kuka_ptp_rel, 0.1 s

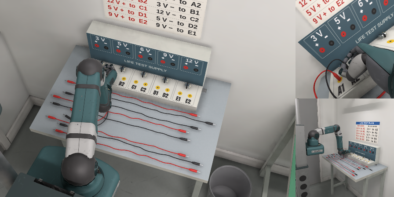R joints -18 72 100 -72 82, 669 237 80, 55 81 -22, 83 -56 0, 0, tips 18 35 107, 19 54 108, 7 43 74. Torso joints 706. Base. Camera -316 -374 1517, 52 20 -83, 36 -93 0

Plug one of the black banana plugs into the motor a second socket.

PTP_REL {A1 0.01, A2 0.43, A3 -0.37, A4 -0.05, A5 0.00}
GRIP(0.5)
SET_thumb({thumb_x 1.0, thumb_y 4.9, thumb_z -2.0})
SET_index({index_x 1.1, index_y -4.6, index_z -2.9})
